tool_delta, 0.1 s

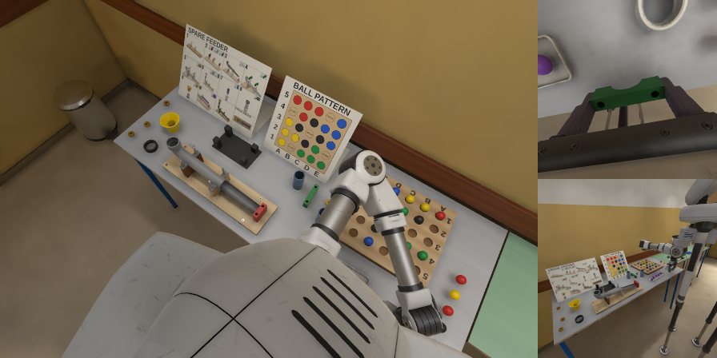R 337 955 15, 0 100 0, 81 0 -59, 90. Base. Camera 1770, -1 89 46, 100 1 0

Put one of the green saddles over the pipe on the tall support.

R503498441500500499490 B500500500
